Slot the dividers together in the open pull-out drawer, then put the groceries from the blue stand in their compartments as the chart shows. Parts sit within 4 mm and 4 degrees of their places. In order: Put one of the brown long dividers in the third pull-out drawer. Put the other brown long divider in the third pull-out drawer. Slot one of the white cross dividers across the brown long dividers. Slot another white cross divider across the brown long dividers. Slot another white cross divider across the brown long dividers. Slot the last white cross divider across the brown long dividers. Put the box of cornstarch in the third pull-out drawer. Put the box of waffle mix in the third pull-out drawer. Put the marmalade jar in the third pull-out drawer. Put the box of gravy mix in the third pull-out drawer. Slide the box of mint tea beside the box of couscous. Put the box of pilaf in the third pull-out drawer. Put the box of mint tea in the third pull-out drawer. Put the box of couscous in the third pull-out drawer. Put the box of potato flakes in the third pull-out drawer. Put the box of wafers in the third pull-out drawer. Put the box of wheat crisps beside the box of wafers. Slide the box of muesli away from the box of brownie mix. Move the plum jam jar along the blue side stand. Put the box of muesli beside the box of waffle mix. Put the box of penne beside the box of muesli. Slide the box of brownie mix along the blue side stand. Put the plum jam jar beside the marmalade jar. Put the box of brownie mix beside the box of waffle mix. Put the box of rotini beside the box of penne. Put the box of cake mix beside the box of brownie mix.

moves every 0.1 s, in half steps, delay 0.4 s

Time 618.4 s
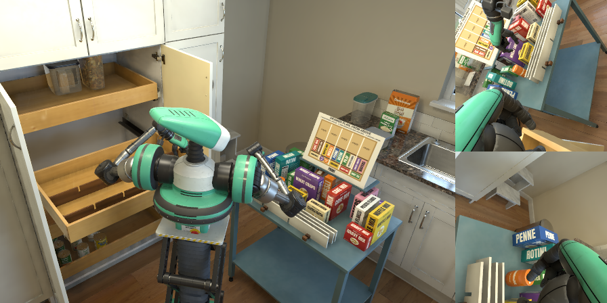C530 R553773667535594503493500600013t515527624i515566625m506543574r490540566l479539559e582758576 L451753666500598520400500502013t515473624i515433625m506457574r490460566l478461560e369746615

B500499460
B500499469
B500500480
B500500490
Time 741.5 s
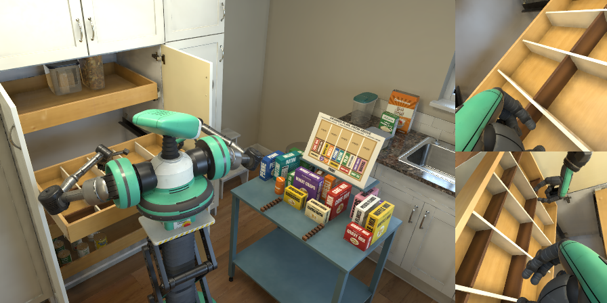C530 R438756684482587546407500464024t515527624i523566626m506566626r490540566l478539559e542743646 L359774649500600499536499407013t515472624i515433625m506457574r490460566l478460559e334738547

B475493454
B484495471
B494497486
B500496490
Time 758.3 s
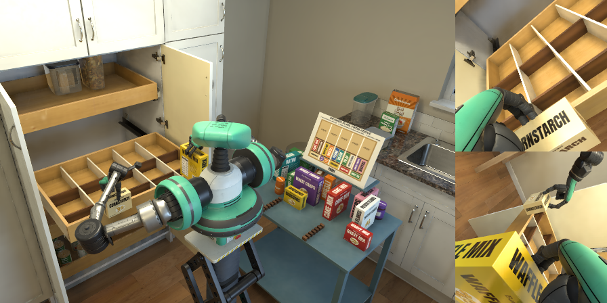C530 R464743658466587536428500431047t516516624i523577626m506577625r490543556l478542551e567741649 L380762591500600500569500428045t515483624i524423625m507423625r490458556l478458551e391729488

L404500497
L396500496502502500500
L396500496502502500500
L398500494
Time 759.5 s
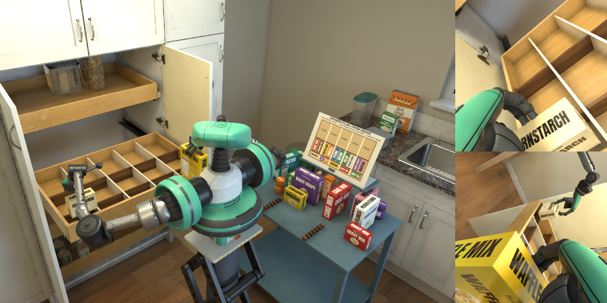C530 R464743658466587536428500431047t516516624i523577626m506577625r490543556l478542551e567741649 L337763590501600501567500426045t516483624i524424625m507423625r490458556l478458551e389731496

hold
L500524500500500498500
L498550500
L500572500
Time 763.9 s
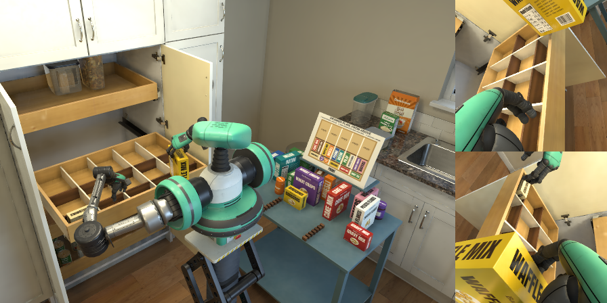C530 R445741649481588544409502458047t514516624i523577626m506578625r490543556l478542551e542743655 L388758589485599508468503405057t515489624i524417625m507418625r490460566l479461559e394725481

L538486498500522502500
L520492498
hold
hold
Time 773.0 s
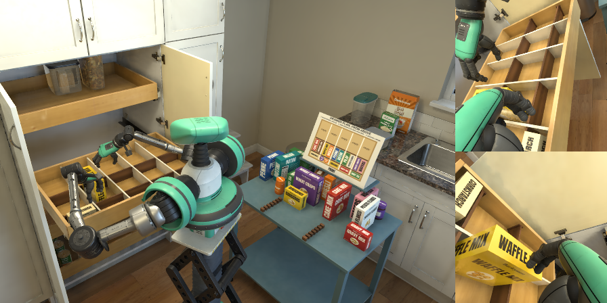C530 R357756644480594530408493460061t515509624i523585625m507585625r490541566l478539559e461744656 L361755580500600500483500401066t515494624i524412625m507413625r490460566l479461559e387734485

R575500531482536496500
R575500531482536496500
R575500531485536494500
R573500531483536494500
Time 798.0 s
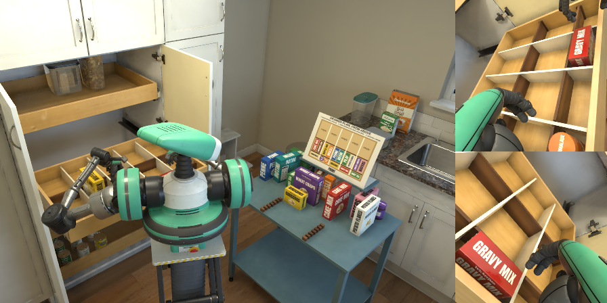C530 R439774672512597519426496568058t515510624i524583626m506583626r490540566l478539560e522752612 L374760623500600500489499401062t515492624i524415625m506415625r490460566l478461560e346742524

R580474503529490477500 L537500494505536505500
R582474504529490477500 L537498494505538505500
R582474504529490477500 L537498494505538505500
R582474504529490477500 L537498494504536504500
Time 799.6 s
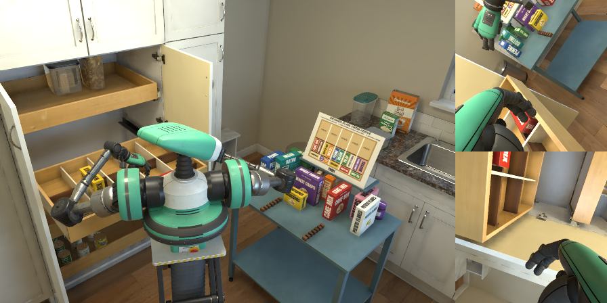C530 R492755676540550577411500546058t515511624i524583626m506583626r490540566l478539560e572738595 L402754619491598518410500457062t515492624i524415625m506415625r490460566l478461560e348745537

hold
hold
hold
L500500502
hold
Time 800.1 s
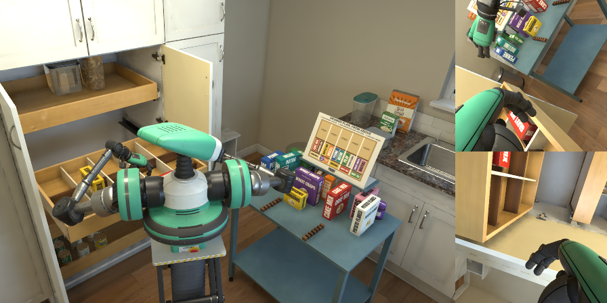C530 R492755676540550577411500546058t515511624i524583626m506583626r490540566l478539560e572738595 L403754619492598519408500461062t515492624i524415625m506415625r490460566l478461560e349746539

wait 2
B502498498
B507493491
B514485480
B522477469
B529470460
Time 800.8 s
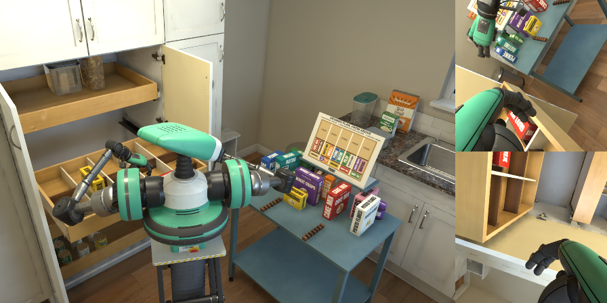C530 R492755676540550577411500546058t515511624i524583626m506583626r490540566l478539560e572738595 L403754619492598519408500461062t515492624i524415625m506415625r490460566l478461560e349746539

R509506509 B534465452
B537460446
B538458443
B539458443
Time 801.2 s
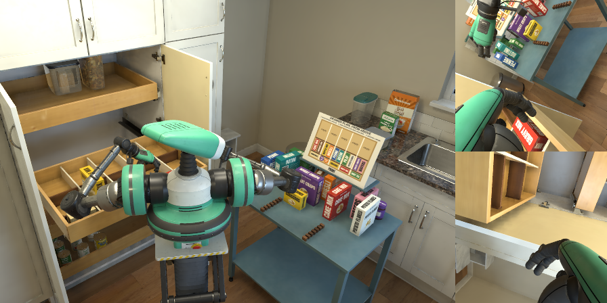C530 R506754681545550574415500552058t515511624i524583626m506583626r490540566l478539560e579738596 L413754631494598520406501467062t515492624i524415625m506415625r490460566l478461560e353746552

B537459445
B535462450
B531467456
B526474464
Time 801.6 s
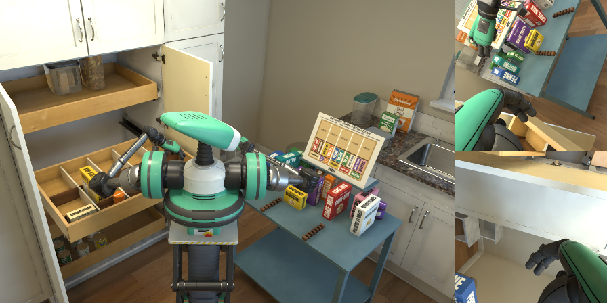C530 R542755692556550566423500564058t515511624i524583626m506583626r490540566l478539560e599738597 L442754657496598520402500482062t515492624i524415625m506415625r490460566l478461560e369746586

B518482474
B510490486
hold
hold
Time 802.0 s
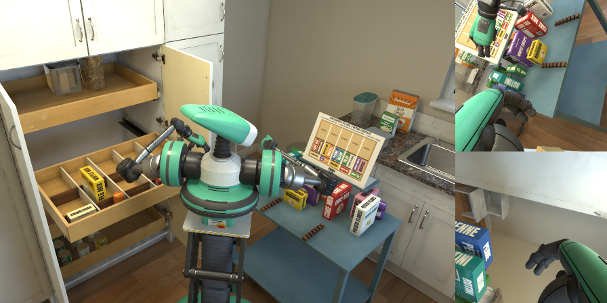C530 R575756697564551558433500574058t515511624i524583626m506583626r490540566l478539560e619738594 L472754676499598520400500496062t515492624i524415625m506415625r490460566l478461560e390746616

hold
hold
hold
hold
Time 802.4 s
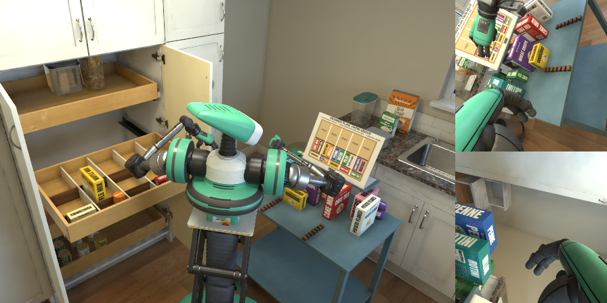C530 R583755697566550556436500576058t515511624i524583626m506583626r490540566l478539560e626738592 L479754679500598521400500499062t515492624i524415625m506415625r490460566l478461560e398746626

hold
hold
R511514513t500499500i500501500m500502500
R527532529500498500500
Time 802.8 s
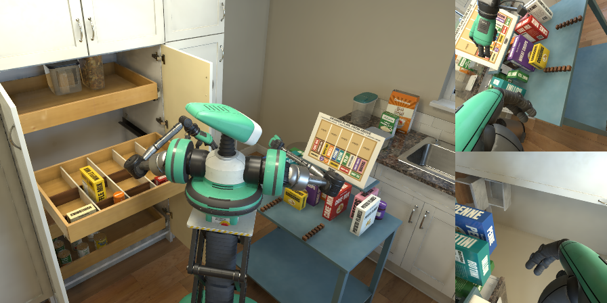C530 R583755697566550556436500577058t515511624i524583626m506583626r490540566l478539560e625738592 L479754679500598521400500499062t515492624i524415625m506415625r490460566l478461560e398746626

R541550545
R550556554500498500500
R552560558500496500500
R552562558
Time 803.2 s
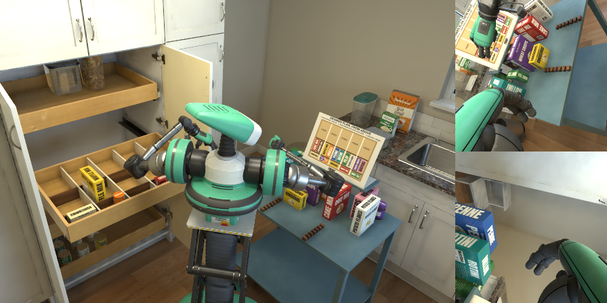C530 R584757699566550556436500576059t515510624i524583626m506583626r490540566l478539560e625738592 L479754679500598521400500499062t515492624i524415625m506415625r490460566l478461560e398746626

R550564556502496500500
R550564556
R546564552
R541564545500498500500
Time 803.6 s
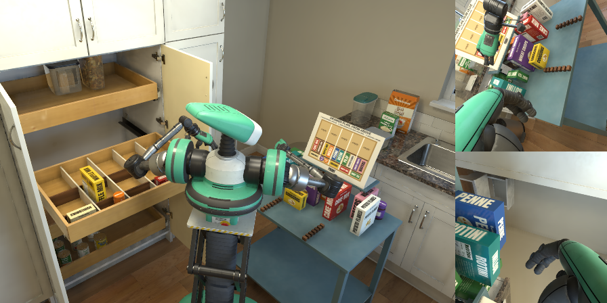C530 R594769710565550557434500575060t515510624i524584626m506584626r490540566l478539560e624740593 L479754679500598521400500499062t515492624i524415625m506415625r490460566l478461560e398746626

R525560529
R511548513
R502526502502498500500
R500508500
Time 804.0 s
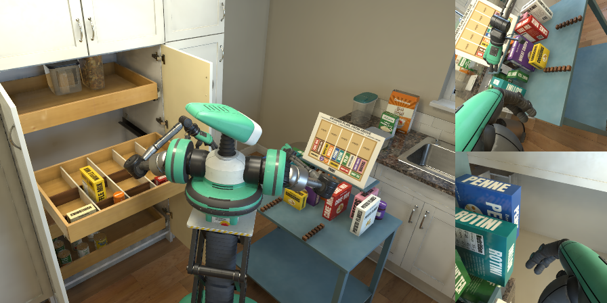C530 R604782720565550558433500575060t515510624i524584626m506584626r490540566l478539560e620744597 L479754679500598521400500499062t515492624i524415625m506415625r490460566l478461560e398746626

hold
hold
R502526498
R502552498
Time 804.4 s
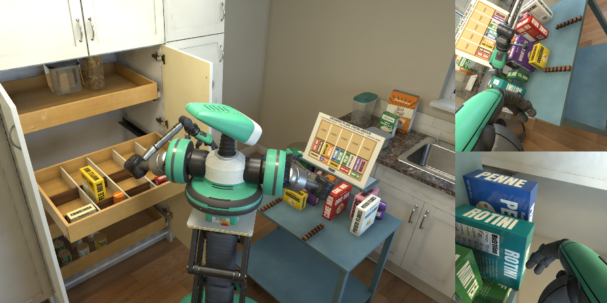C530 R607790723564550559432500574060t515510624i524584626m506584626r490540566l478539560e617748599 L479754679500598521400500499062t515492624i524415625m506415625r490460566l478461560e398746626

R502568498
R504566498
R504562498
R502558498
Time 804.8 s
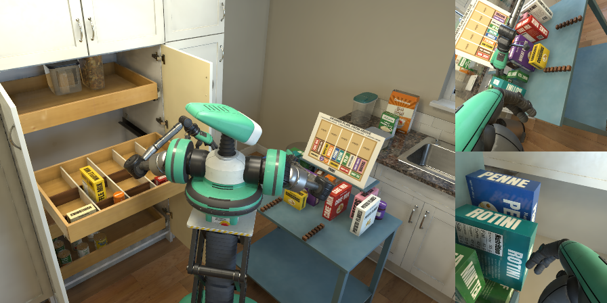C530 R607794723564550559432500574060t515510624i524584626m506584626r490540566l478539560e617749599 L479754679500598521400500499062t515492624i524415625m506415625r490460566l478461560e398746626

R500552500t500499500
R500550500
R500550500
R500550500
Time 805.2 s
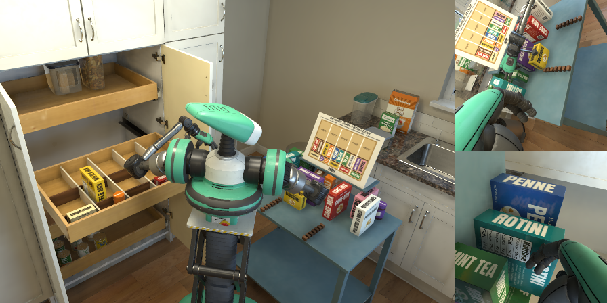C530 R607808723564550559432500574060t515510624i524584626m506584626r490540566l478539560e611757599 L479754679500598521400500499062t515492624i524415625m506415625r490460566l478461560e398746626

R500548498
R500542498
R500526500
R500510500
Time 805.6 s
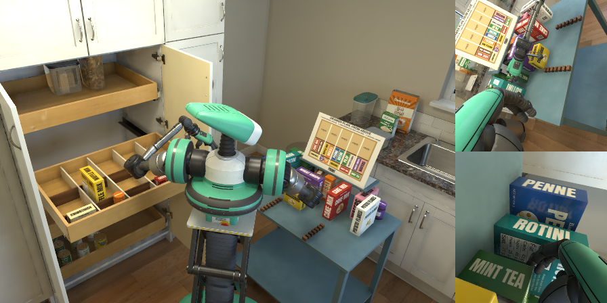C530 R607818723564550559432500573060t515509624i524584626m506584626r490540566l478539560e606761600 L479754679500598521400500499062t515492624i524415625m506415625r490460566l478461560e398746626

hold
hold
Rt500503500i500498500m500497500
Rt500505500i500496500m500495500
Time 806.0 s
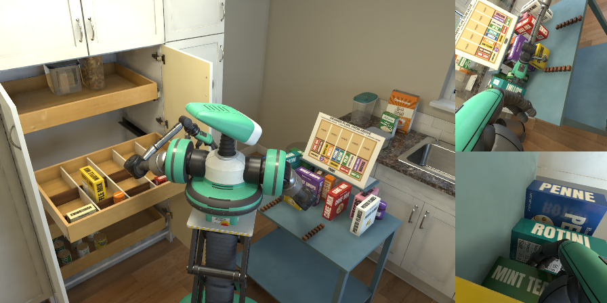C530 R607825723564550559432500573060t515509624i524584626m506584626r490540566l478539560e600765601 L479754679500598521400500499062t515492624i524415625m506415625r490460566l478461560e398746626

Rt500505500m500495500
Rt500505500i500495500m500495500
Rt500504500i500495500m500495500
Rt500499500i500494500m500499500
Rt500508499i499496499m500496499l501500499
Rt502526495i499490498m500489497r500500498l501501498
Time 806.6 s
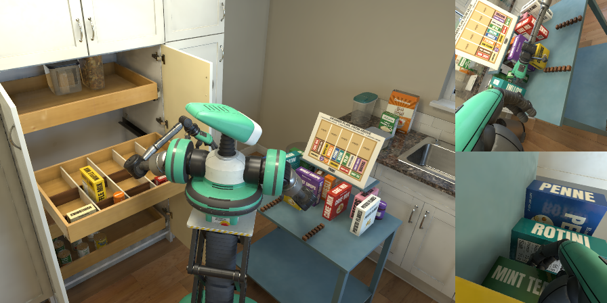C530 R607825722564550559432500573053t515513624i524581626m506580626r490540566l478539560e600766600 L479754679500598521400500499062t515492624i524415625m506415625r490460566l478461560e398746626

Rt504541488i498483496m500482494r500500497l501500497
Rt504543485i498479495m499479493r500500497l501500497
Rt504543485i498476494m499477492r500500497
Rm499476492r500500497l500500498
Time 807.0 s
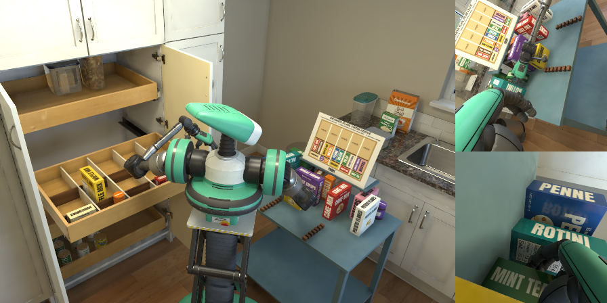C530 R607825723563550559432500573049t515513624i524577626m506578626r490540566l478539560e600766600 L479754679500598521400500499062t515492624i524415625m506415625r490460566l478461560e398746626

Rr500500497l500500498
Rt504543484m499477492r500500497l500500498
hold
Rr500501497l500501498
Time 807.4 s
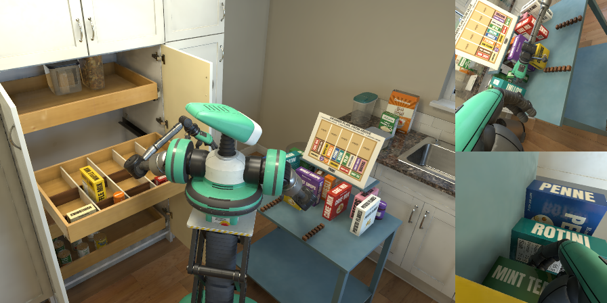C530 R607825722564550559432500573045t515518624i524577625m506577625r490540562l479539556e600765600 L479754679500598521400500499062t515492624i524415625m506415625r490460566l478461560e398746626

hold
hold
R498498498r499501499l500501499
R491496491
R484496484
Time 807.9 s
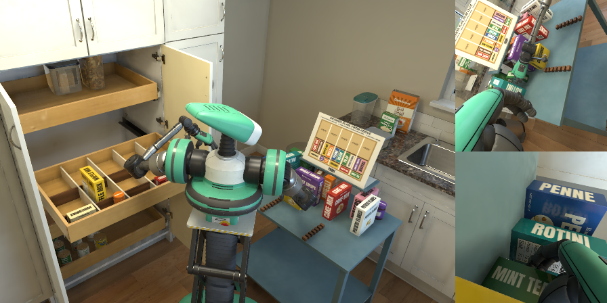C530 R607825723563550559432500573044t515518624i524576625m506576625r490541558l479540553e600765600 L479754679500598521400500499062t515492624i524415625m506415625r490460566l478461560e398746626

R475496477r500501499l500501499
R469498470
R464498468
R464498468
R461498469
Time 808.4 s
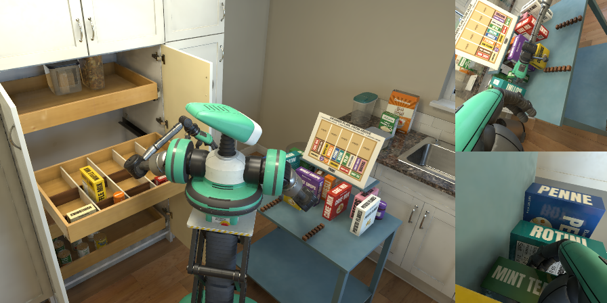C530 R606824721563550559432500573043t515518624i524576625m506576625r490542557l478541552e601766599 L479754679500598521400500499062t515492624i524415625m506415625r490460566l478461560e398746626

R463500470e505506476
R464500468e503506478
R466500468
R464500468
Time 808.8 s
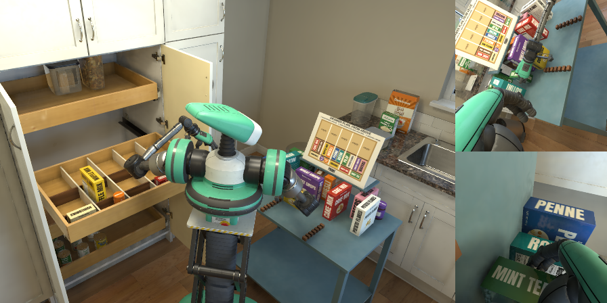C530 R599824715563550559432500573043t515518624i524576625m506576625r490542556l478542551e602768593 L479754679500598521400500499062t515492624i524415625m506415625r490460566l478461560e398746626

R462500467
R462500467
R463500470
R471502474
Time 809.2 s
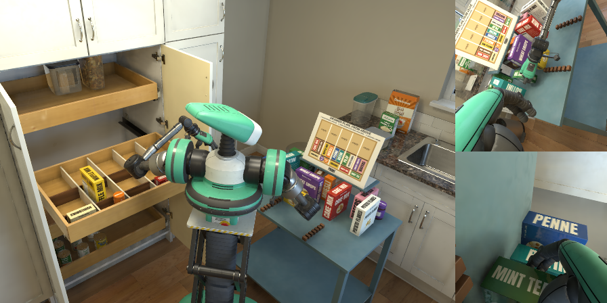C530 R591824708563550559432500573043t515518624i524576625m506576625r490542556l478542551e602770588 L479754679500598521400500499062t515492624i524415625m506415625r490460566l478461560e398746626

R478504481
R487504488
hold
hold
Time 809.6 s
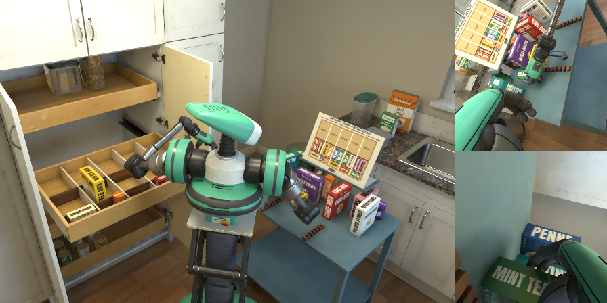C530 R583824702563550559432500573043t515518624i524576625m506576625r490542556l478542551e600772583 L479754679500598521400500499062t515492624i524415625m506415625r490460566l478461560e398746626

hold
hold
Rt503533490i498483496m500483495
Rt501512498i499494499m500494499
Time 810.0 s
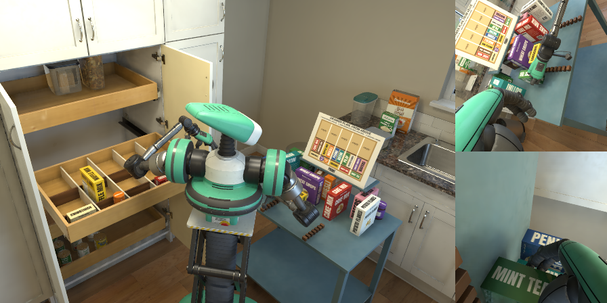C530 R580825699563550559432500573044t515517624i524576625m506576625r490542556l478542551e599773581 L479754679500598521400500499062t515492624i524415625m506415625r490460566l478461560e398746626

Rt500499500i500501500m500501500
Rt500499500i500501500m500501500
Rt500499500i500502500m500502500
Rt500499500i500502500m500502500
Rt500495500i500505500m500505500r500499502l500499501
Rt501489500i500510500m500510500r500497503
Rt501491500r500498506l501498505
Rt500496500i500504500m500504500l501499503
Rr500500503l501499506
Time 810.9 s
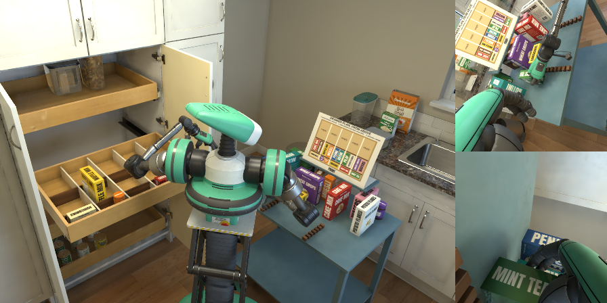C530 R580825699563550559432500573051t514514624i524579625m506580626r490542556l478542551e599773581 L479754679500598521400500499062t515492624i524415625m506415625r490460566l478461560e398746626

Rt500501500i500499500r500500502
Rt500501500m501499500r500500502l500499504
Rr500500502
Rr500500502
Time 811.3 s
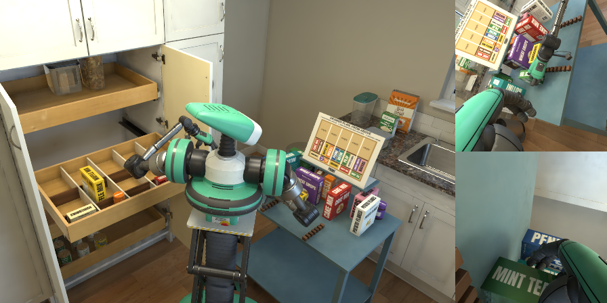C530 R580825699563550559432500573069t515505624i524588625m506588626r490540562l478540555e599773581 L479754679500598521400500499062t515492624i524415625m506415625r490460566l478461560e398746626

Rr500500502
R500496500
R500476500500498500500
R500452500
R500426498498500500500
R498408498496500502500
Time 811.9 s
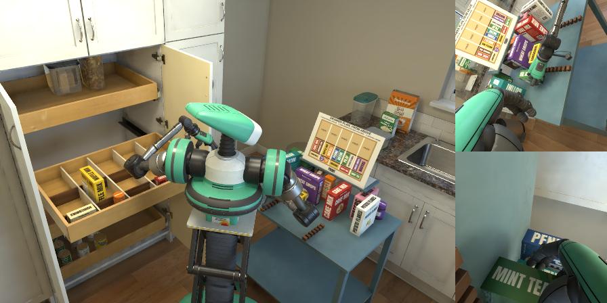C530 R580825699563550559432500573067t515506624i524587625m507587626r490540565l478539560e599773581 L479754679500598521400500499062t515492624i524415625m506415625r490460566l478461560e398746626

R501400492489500511500
R502406486482500520500
R502414482475498525500
R502424480473498527500e552436518
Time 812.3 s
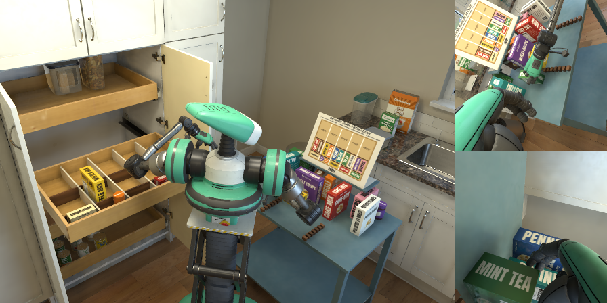C530 R580816699563550559432500573067t515506624i524587625m507587626r490540566l478539560e604770581 L479754679500598521400500499062t515492624i524415625m506415625r490460566l478461560e398746626

R502428480472498529500
R504430480470500531500
R504428480470500531500
R504430480470500531500
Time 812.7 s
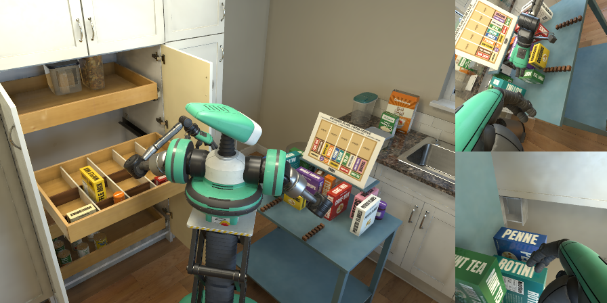C530 R580798697556563553431500573067t515506624i524587625m507587626r490540566l478539560e614759583 L479754679500598521400500499062t515492624i524415625m506415625r490460566l478461560e398746626

R504430480470498531500
R504430482472498531500
R506430483472500529500
R506432483470500529500
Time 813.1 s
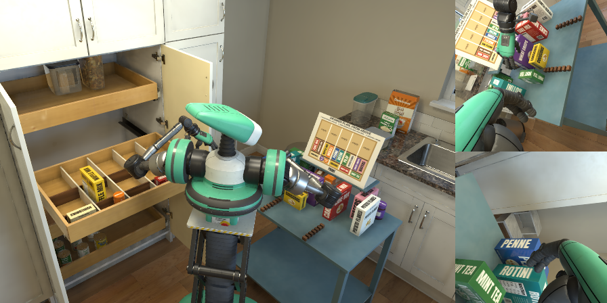C530 R580784692541582539431500572067t515506624i524587625m507587626r490540566l478539560e622748586 L479754679500598521400500499062t515492624i524415625m506415625r490460566l478461560e398746626

R506432483470500529500
R504434482472500529500
R504446486477500523500
R503462490484500518500
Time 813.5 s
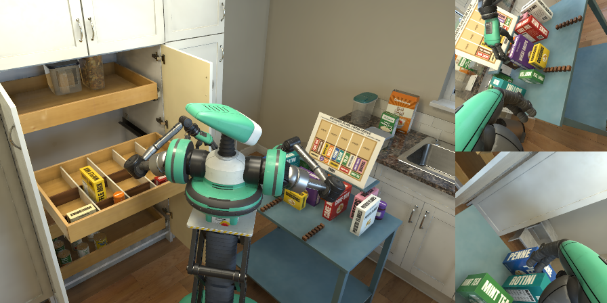C530 R580770688523595522430500572067t515506624i524587625m507587626r490540566l478539560e625741589 L479754679500598521400500499062t515492624i524415625m506415625r490460566l478461560e398746626

R503478494491500511500
hold
hold
hold
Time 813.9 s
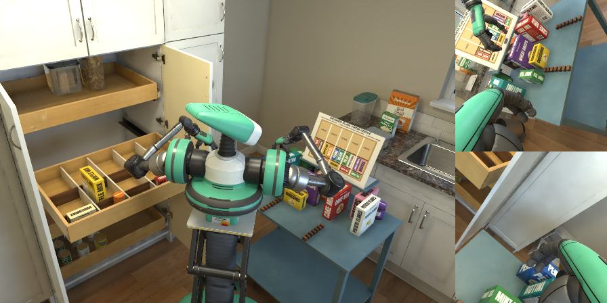C530 R581758683504600504430500572067t515506624i524587625m507587626r490540566l478539560e625738593 L479754679500598521400500499062t515492624i524415625m506415625r490460566l478461560e398746626

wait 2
R502502502
hold
R500500500
hold
